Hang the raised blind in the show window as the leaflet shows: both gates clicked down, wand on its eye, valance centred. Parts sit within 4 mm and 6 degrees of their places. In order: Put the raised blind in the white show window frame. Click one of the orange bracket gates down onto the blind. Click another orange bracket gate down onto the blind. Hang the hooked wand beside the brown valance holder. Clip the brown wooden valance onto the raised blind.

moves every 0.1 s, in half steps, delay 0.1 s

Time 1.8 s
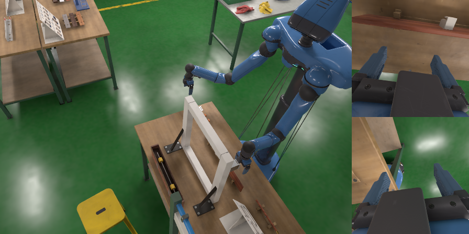C550 R534886644500600500463500593094e612840633 L619886468500600500463500593094e681852511

hold
B500499500
B500496501
B499492502
B499488502
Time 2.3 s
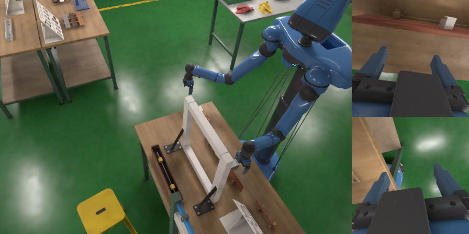C550 R534886645500600500463500593094e612840633 L619886469500600500463500593094e681852512

B499484503
B498480504
B497477504
B497473505
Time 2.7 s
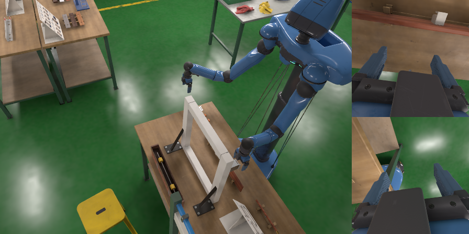C550 R531886650500600500462500592094e609840639 L618886474500600500462500593094e680852519

B498469506
B498466506
B497463507
B496460508
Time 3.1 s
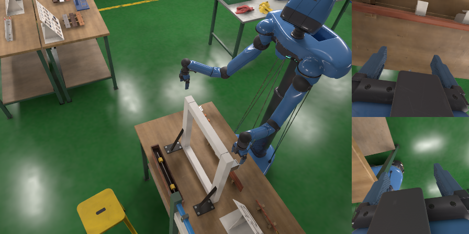C550 R526886660500600500460500592094e604840651 L616886486500600500460500592094e677852531

B496457508
B496455508
B496453509
B496450510
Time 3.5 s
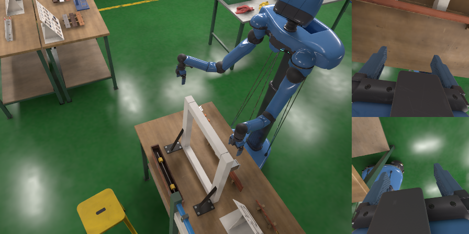C550 R518886676500600500458500591094e597840666 L612886504500600500458500591094e673852549

B496447510
B496446510
B495445510
B495444510
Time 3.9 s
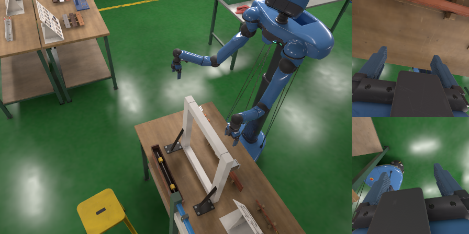C550 R508886692500600500455500589094e588840685 L608886524500600500455500589094e667852570

B495442511
B495441512
B495441511
B496441511
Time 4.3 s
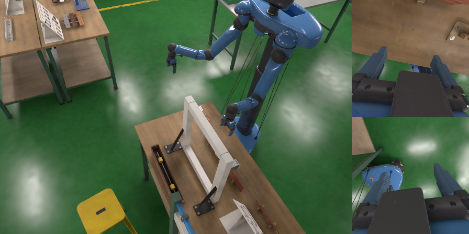C550 R497886711500600500452500588094e577840706 L602886546500600500452500588094e660852594

B496442511
B495442511
B495442511
B495443511
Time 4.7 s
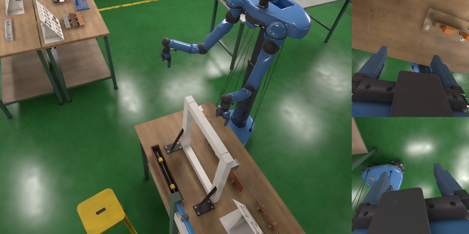C550 R484886729500600500449500586094e565840727 L595886568500600500449500586094e651852617

B495445510
B495445510
B496447510
B496449510
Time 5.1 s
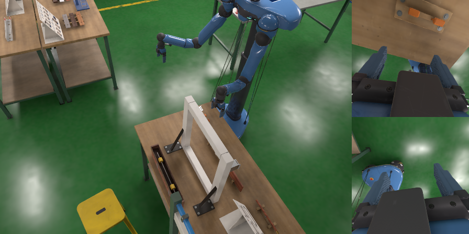C550 R474886744500600500447500585094e553840746 L590886586500600500447500585094e643852640

B496451509
B496453509
B496456508
B496459508
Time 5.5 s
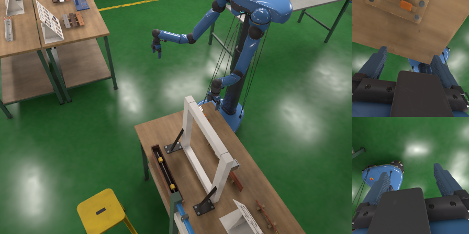C550 R461886760500600500444500583094e541840763 L582886606500600500444500583094e634852659

B497462507
B497464507
B497468506
B498472505
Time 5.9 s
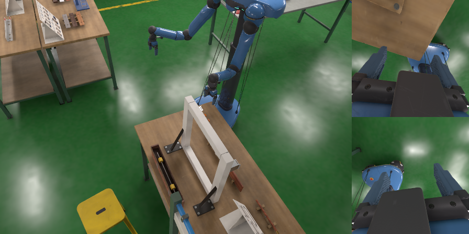C550 R453886770500600500442500581094e532840776 L577886619500600500442500582094e628852674

B498475505
B498478504
B498483503
B499487503
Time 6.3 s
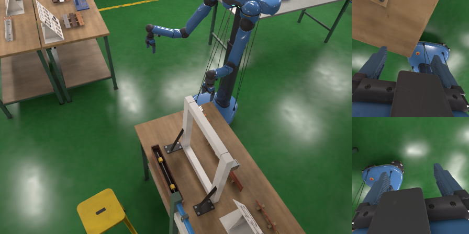C550 R447886777500600500441500581094e526840785 L573886628500600500441501581094e623852684

B499490502
B500494501
hold
hold
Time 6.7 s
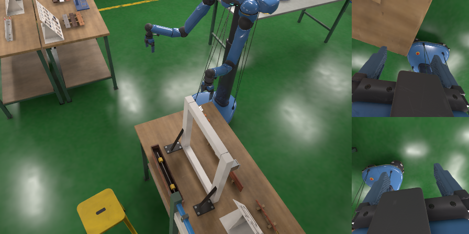C550 R445886779500600500441500580094e523840788 L572886630500600499441501580094e621852688

B502499500
B505499499
B507499499
B509498499
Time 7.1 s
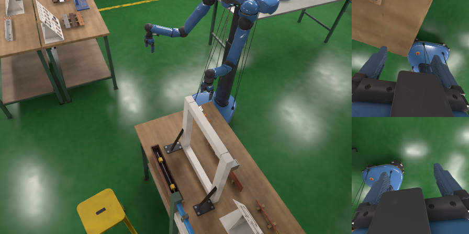C550 R444886779500600500441500580094e522840788 L571886630500600500441500581094e620852688

B510497499
B512498499
B514498499
B516497499
